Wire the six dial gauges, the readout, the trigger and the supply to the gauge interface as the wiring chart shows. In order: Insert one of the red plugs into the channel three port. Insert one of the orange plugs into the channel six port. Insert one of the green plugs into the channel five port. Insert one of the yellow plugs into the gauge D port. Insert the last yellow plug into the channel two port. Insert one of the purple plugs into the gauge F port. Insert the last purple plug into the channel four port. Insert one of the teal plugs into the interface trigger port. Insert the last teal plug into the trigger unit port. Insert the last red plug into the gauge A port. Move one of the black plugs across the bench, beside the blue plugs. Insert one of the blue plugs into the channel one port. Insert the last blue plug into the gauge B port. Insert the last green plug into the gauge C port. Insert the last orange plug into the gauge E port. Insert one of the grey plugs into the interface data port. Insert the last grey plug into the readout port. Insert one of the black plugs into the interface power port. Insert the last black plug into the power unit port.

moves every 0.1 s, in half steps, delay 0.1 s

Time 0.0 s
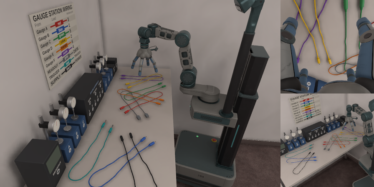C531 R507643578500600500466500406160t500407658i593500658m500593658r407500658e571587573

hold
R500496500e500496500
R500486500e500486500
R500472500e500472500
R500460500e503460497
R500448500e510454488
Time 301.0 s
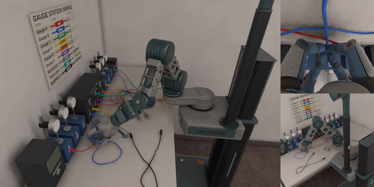C531 R441664423426566507447447434010t500481657i517500656m500511654r489500654e520564443

R475480490
R477488496500500500500
R483494499
R489496501
hold
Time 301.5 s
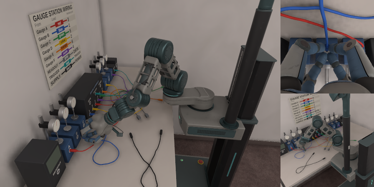C531 R435660421426567507446448434010t500481657i517500656m500511654r489500654e519564444

hold
hold
R497500500
R494500501
R492500501
R493500502
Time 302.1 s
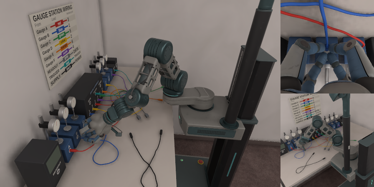C531 R434660421426567507446448434010t500481657i517500656m500511654r489500654e518564444

R493500502
R492500501
R490500500
R492498501
hold
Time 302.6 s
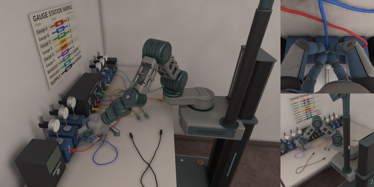C531 R432660421426567507446448434010t500481657i517500656m500511654r489500654e517565444

R496500502t500508496i489500494m500495497r505500497
Rt500510496i486500493m500493496r508500496
Rt500512494i483500491m500490494r510500494
Rt500514493i480500489m500487492r513500492
Rt500516492i478500487m500485490r515500490
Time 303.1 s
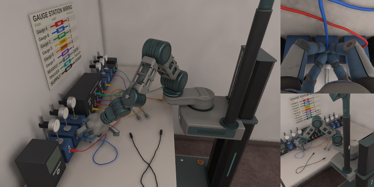C531 R431660421426567507446448434009t500481657i516500656m500510653r490500653e517565444

R496500502i477500486m500484490r516500490
R493498502t500516491
R492498504
R492500504
R490500502499500502500
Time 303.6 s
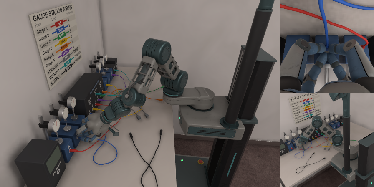C531 R431660421426567507446448434008t500482656i516500656m500509653r491500653e517565445

hold
hold
hold
R499500502t500514493i480500488m500487492r513500492
R500500500t500505497i491500495m500498498r502500498
Rt500496500i505500500m500511503r489500503
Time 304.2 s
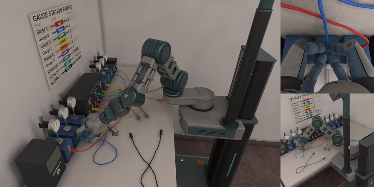C531 R430660421426567507446447434008t500482656i516500656m500509653r491500653e516565445

R500500500t500493502i510500502m500516505r484500505
R503500500t500493501i510500502m500514504r486500504
R506500499502500501500t500494502i508500502
R511502499502500507500t500498500i503500501
R515504497501502511500
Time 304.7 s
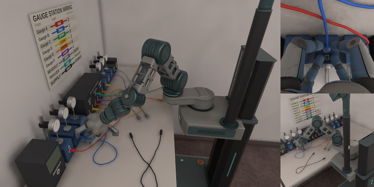C531 R431660421426567507446447434031t500474658i526500657m500524657r476500657e517565444

R515504497501502514500t500501500i499500500e509514479
R514504499503502513500t500501500
hold
R503500500500500503500
hold
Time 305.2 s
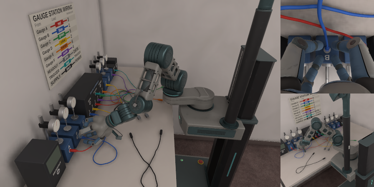C531 R434660421420559509451443434032t500474658i526500658m500526657r474500657e519568440

hold
Rt500506500i493500500m500494500r506500500
Rt500512500i487500500m500488500r512500500
Rt500512500m500488500r512500500
Rt500504498i494500497m500495498r505500498
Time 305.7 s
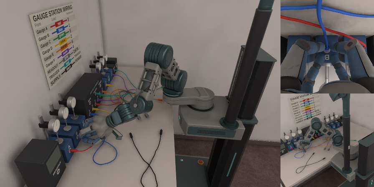C531 R434660421420559509451443434013t500484658i516500658m500517658r483500658e519568440

Rt500511494i483500490m500484491r516500491
Rt500519489i472500483m500474484r526500484
Rt500523486i466500477m500469479r531500479
R494498501t500523486i466500476m500471479r529500479
R487500503m500471478
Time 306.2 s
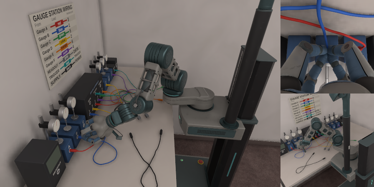C531 R434660421420559509451443434001t500489655i510500655m500509654r491500654e519568440

R482500506t500520488i471500479m500473481r526500481
R477500509t500516491i476500484m500478486r521500486
R474498510t500513493i481500488m500483490r516500490
R471498510t500509496i486500492m500489494r511500494
Rt500506498i491500496m500494497r505500498
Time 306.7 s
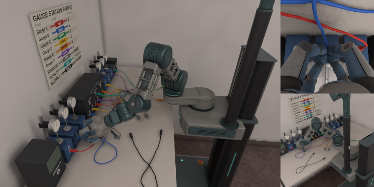C531 R432660421420560508451444434003t500488656i511500656m500510655r491500654e517568441

Rt500504499i495500498m500498499r502500499
R480500509
hold
R482502506t500504498
R485502506t500501499i497500499m500500499r499500500
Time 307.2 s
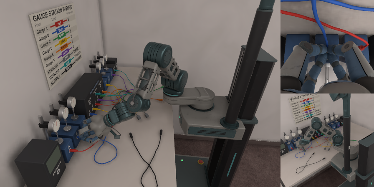C531 R432660421420560508451444434005t500487657i513500656m500511655r489500655e517568441

R489502504t500494500i505500500m500507501r492500501
R496500502t500490501i511500501m500512502r488500502
R503500500t500490501i511500501r489500502
R510498498t500492501i511500502
R515490497t500498501i505500501
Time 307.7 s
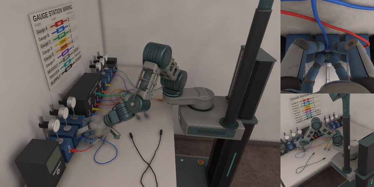C531 R432660421420559509451443434027t500476657i523500657m500522657r477500657e518568441

R525480498i501500500
R534474502500504500500t500501500
R549472520500514500500
R559476541498524499500
R566488568500536497500
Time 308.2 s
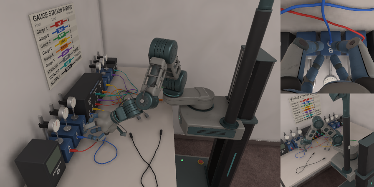C531 R443654425421559515445442439028t500476658i524500657m500523657r476500658e525562442

R568496590500546497500
R569502599501550498500
R571502603501552498500
R572502601500552497500
R572502601500554497500
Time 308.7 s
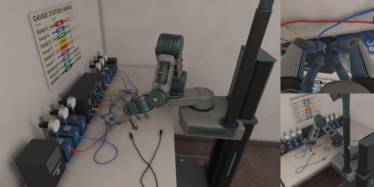C531 R460653449433560543426443465028t500476658i524500657m500523657r476500658e530559443

R572500604500554497500e503492528
R572500604500554497500e501494545
R571502606500552497500e500500560
R569502604500552497500e497502563
R571502603497554497500e496496564
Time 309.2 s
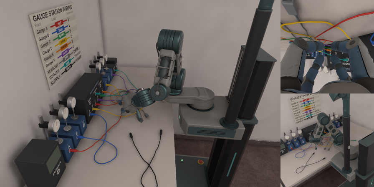C531 R480653476460562568417444502028t500476658i524500657m500523657r476500658e532557453

R572502604497554497500e497498570
R572502604497552497500e500500578
R573502607498552499500e503502581
R573500607498554499500e503500581
R572500604497554497500e503496581
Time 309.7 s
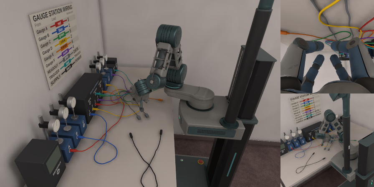C531 R501654507499564577430445545028t500476658i524500657m500523657r476500658e533556476

R571502603497552497500e506500583
R571502606498552499500e512502585
R571500606497550500500e515498582
R572500604497550500500e512498580
R571504603497550500500
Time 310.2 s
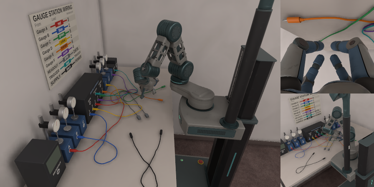C531 R519654532531566569454447571028t500476658i524500657m500523657r476500658e535556494

R569508604499550502500
R568514600500548500500
R564522592500544500500
R552530575499536502500
R538532555500524503500
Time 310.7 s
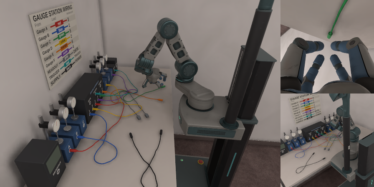C531 R539659559558567546492448585028t500476658i524500657m500523657r476500658e535558517

R518526528502512501500
R507516511500504500500
hold
R500502500
hold
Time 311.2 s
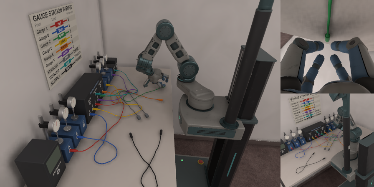C531 R542663563561567543497448585028t500476658i524500657m500523657r476500658e533560521

hold
R500510500500502500500
R500520500
R497528500502504501500
R497530500
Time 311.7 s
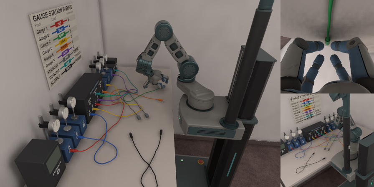C531 R542667563561567542499448585028t500476658i524500657m500523657r476500658e530563522

R500524500
R500514500500500500500
hold
Rt500495502i504500502
Rt500494502i505500503
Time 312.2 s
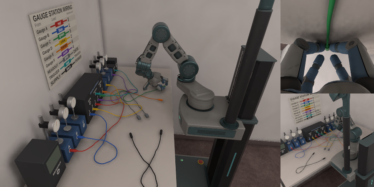C531 R542669563562567542500447585024t500480656i520500656m500523657r476500658e528564522

Rt500493503i506500503
Rt500495502m500494500r506500500
Rt500498501i501500501m500497499r504500499
Rt500503499i494500498m500490496r510500496
Rt500507497i488500494m500486492r514500492
Rt500508496i486500493m500486492r514500492
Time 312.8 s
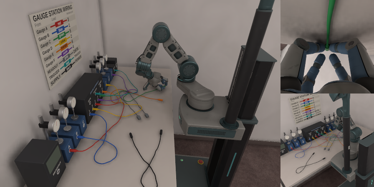C531 R542669563562567542500447585016t500481655i519500655m500517655r483500656e528564522

Rm500490495
Rt500507497i487500494r506500497
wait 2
Rt500511495i481500490m500488493r512500493
R499500502t500512494i480500489m500487492r513500492
R499490502i479500489r513500492
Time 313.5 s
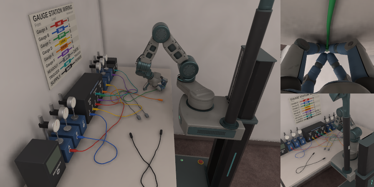C531 R542670563562567542500447585007t500483655i517500655m500509652r490500652e528564522

R500478500500498500500t500513494m500487492r513500492
R494462495500490500500t500508496i486500493m500494496r507500496
R483452489501478498500t500504499i493500497m500500501r500500501
R468450479501462498500t500505498i491500496m500498499r502500499
R456450471501448498500t500507497i488500494m500495497r505500497e551470454
